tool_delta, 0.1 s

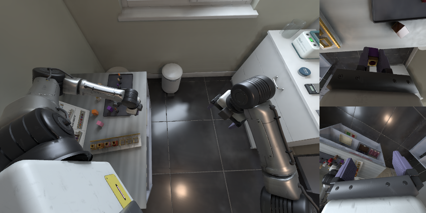R 241 475 172, 0 100 0, 65 0 -76, 94. L -147 756 298, 0 100 0, 22 0 97, 23. Base. Camera 858, 0 92 40, 100 0 0

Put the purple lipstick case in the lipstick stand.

R500500500 L510454494500500490490 B500500500
